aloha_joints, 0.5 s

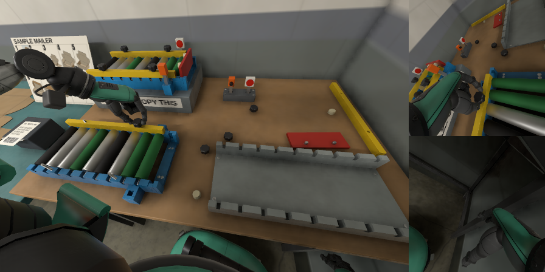R joints -50 12 11 125 19 -30 -3, 224 -289 603, 0 0 -100, 100 0 0, 96, tips 15 -12 123, 21 106 124, 4 106 125, -13 107 122, -28 104 102. L joints 101 118 -87 132 108 -60 -26, 347 371 945, 0 0 -100, -81 59 0, 6, tips 3 -33 125, 28 -64 125, 7 -44 70, -10 -41 63, -21 -40 57. Torso joints 206. Base. Head 24 42. Camera 148 34 1248, 56 30 -77, 40 -91 -7
[1.765, 2.064, -1.521, 2.298, 1.880, -1.042, -0.461, 0.06, 0.003, -0.033, 0.125, 0.028, -0.064, 0.125, 0.007, -0.044, 0.070, -0.010, -0.041, 0.063, -0.021, -0.040, 0.057, -0.864, 0.207, 0.186, 2.187, 0.326, -0.530, -0.058, 1.00, 0.015, -0.012, 0.123, 0.021, 0.106, 0.124, 0.004, 0.106, 0.125, -0.013, 0.107, 0.122, -0.028, 0.104, 0.102, 0.206, 0.000, 0.000, 0.000, 0.419, 0.732]

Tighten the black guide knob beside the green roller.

[1.766, 2.063, -1.522, 2.297, 1.881, -1.041, -0.463, 0.11, 0.000, -0.029, 0.125, 0.030, -0.069, 0.125, 0.007, -0.044, 0.069, -0.010, -0.041, 0.062, -0.021, -0.040, 0.056, -0.865, 0.207, 0.186, 2.187, 0.326, -0.530, -0.058, 1.00, 0.015, -0.012, 0.123, 0.021, 0.106, 0.124, 0.004, 0.106, 0.125, -0.013, 0.107, 0.122, -0.028, 0.104, 0.102, 0.206, 0.000, 0.000, 0.000, 0.417, 0.731]
